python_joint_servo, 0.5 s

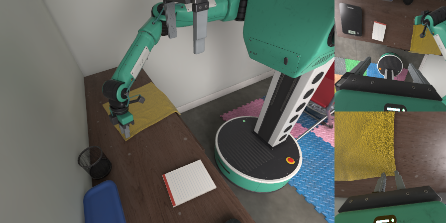R joints 96 7 -124 51 -68 58 21, 831 -76 827, 16 5 -99, -31 95 0, 25. L joints 130 25 -104 86 123 -96 59, 614 98 1214, 1 1 -100, 1 -100 -1, 110. Torso joints 589. Camera 782 423 1342, -22 -70 -68, -91 40 -12
right.servo_j([1.677, 0.120, -2.168, 0.882, -1.182, 1.017, 0.367])
right.gripper.move(0.025)
left.servo_j([2.272, 0.434, -1.815, 1.509, 2.147, -1.674, 1.033])
left.gripper.move(0.110)
torso.move(0.589)

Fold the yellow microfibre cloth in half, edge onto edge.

right.servo_j([1.670, 0.120, -2.173, 0.883, -1.189, 1.008, 0.371])
